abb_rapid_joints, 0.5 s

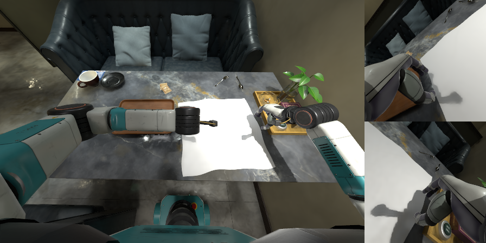R joints -9 46 6 113 43 -62 8, 435 -373 65, 0 0 -100, 100 10 0, 54, tips 15 14 122, 24 84 123, 6 82 123, -8 31 78, -18 32 70. L joints 55 24 -88 120 16 -100 95, 404 -15 85, 0 0 -100, -99 -10 0, 52, tips 15 -15 122, 24 -82 123, 6 -82 123, -9 -31 78, -19 -32 70. Torso joints 410. Camera 115 1 563, 53 1 -85, 2 -100 0
T_ROB_R: MoveAbsJ [-8.6,46.4,6.1,113.2,42.6,-62.1,7.8], vmax, fine, tool0;
T_ROB_R: g_MoveTo 54.3;
T_ROB_R: Set_thumb [15.2,13.5,122.1];
T_ROB_R: Set_index [23.5,83.9,123.4];
T_ROB_R: Set_middle [6.0,81.8,122.8];
T_ROB_R: Set_ring [-8.5,31.1,78.2];
T_ROB_R: Set_little [-18.0,32.1,70.1];
T_ROB_L: MoveAbsJ [54.9,23.9,-87.9,120.1,15.5,-99.8,94.6], vmax, fine, tool0;
T_ROB_L: g_MoveTo 52.1;
T_ROB_L: Set_thumb [15.3,-14.9,121.9];
T_ROB_L: Set_index [23.9,-82.1,123.3];
T_ROB_L: Set_middle [5.9,-82.0,122.6];
T_ROB_L: Set_ring [-9.0,-31.1,78.0];
T_ROB_L: Set_little [-18.5,-32.4,70.2];
Set_torso [409.9];

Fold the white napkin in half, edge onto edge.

T_ROB_R: MoveAbsJ [-8.5,44.7,4.0,109.5,41.6,-58.3,5.5], vmax, fine, tool0;
T_ROB_R: g_MoveTo 57.9;
T_ROB_R: Set_thumb [15.3,10.6,121.8];
T_ROB_R: Set_index [23.6,83.4,123.4];
T_ROB_R: Set_middle [6.0,83.8,122.6];
T_ROB_R: Set_ring [-8.5,31.1,77.2];
T_ROB_R: Set_little [-17.4,32.3,70.5];
T_ROB_L: MoveAbsJ [51.5,23.2,-91.7,115.2,10.7,-95.3,97.1], vmax, fine, tool0;
T_ROB_L: g_MoveTo 58.3;
T_ROB_L: Set_thumb [14.7,-10.7,122.5];
T_ROB_L: Set_index [23.4,-83.9,123.5];
T_ROB_L: Set_middle [5.8,-84.6,122.9];
T_ROB_L: Set_ring [-9.4,-31.1,78.2];
T_ROB_L: Set_little [-18.1,-32.9,71.3];
